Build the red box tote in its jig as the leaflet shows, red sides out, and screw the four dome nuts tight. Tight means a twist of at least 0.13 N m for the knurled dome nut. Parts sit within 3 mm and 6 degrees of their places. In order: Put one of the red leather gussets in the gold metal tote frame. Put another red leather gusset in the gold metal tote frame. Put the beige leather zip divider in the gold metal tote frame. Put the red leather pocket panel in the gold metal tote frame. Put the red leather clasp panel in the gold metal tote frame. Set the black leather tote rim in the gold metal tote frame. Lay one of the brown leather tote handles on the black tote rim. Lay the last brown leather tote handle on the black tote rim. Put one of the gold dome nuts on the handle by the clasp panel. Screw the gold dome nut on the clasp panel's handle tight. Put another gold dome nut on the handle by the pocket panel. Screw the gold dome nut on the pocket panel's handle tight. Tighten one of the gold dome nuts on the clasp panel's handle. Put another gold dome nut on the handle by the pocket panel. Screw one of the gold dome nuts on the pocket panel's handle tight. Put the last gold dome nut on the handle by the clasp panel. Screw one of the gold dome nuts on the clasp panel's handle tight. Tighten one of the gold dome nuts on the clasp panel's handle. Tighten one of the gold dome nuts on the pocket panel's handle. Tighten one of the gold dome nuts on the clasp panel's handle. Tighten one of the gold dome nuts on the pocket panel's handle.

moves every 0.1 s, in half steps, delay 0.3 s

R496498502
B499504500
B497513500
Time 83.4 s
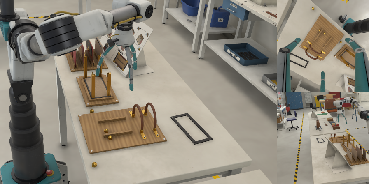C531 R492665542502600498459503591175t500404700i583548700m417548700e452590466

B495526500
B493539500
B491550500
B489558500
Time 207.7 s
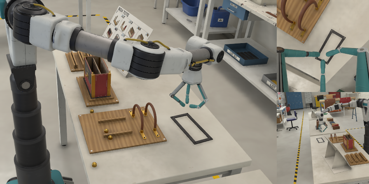C531 R563703548498600498593503538022t500483667i515509666m485509666e512610477

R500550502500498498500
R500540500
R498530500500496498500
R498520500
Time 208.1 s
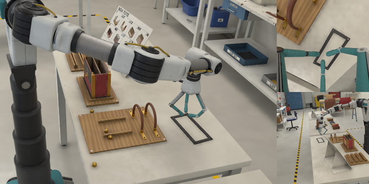C531 R564715548497600498592503538023t500482667i516509667m485509667e512615480

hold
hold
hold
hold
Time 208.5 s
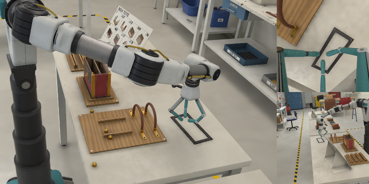C531 R564721548498600498592503540023t500482667i516509667m485509667e512618481

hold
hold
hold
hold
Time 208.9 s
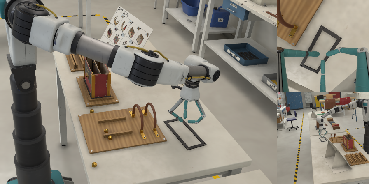C531 R564722548498600498591503540023t500482667i516509667m485509667e511619481

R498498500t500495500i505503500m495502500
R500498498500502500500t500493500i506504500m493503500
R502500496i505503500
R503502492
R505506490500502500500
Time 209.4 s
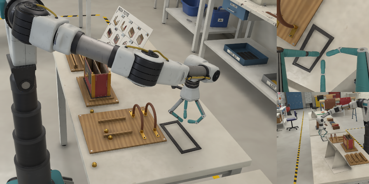C531 R564722548498600498591503540026t500481667i517510667m484510667e511619481

R509508485
R511508483500504500500
R513510481
R513512479
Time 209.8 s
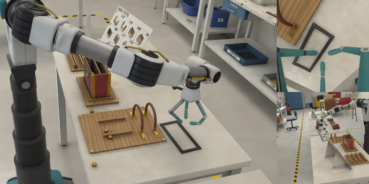C531 R565723547498600498592503539038t500475667i522513667m478512667e511619481

R513514481500502500500
R511518483
R507522489500502498500
R502524494
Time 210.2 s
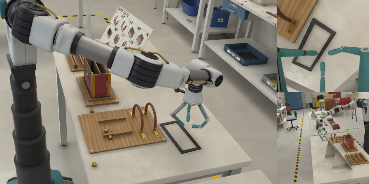C531 R567725544498600498592503538038t500475667i522513667m478512667e511620481

R500522498
R498518500
R498516500
R498512500
